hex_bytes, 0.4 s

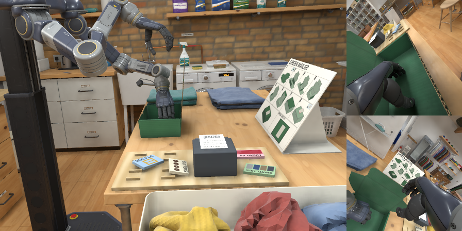R -52 85 1224, 20 98 -1, 98 -20 -5, 45, tips 15 17 124, 21 77 125, 4 76 125, -13 77 121, -27 78 109. L -69 407 1303, 1 100 -1, -11 1 99, 75, tips 15 -1 124, 21 -90 125, 4 -92 125, -12 -92 121, -28 -94 108. Base. Camera 1283, -1 28 96, 100 5 0

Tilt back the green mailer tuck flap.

83DB769A0856800803A337FB7FF8007FF7D78017FA7D78008008008008008008008008008008008008003E6800800800800800800800800800800800800800800800800800800
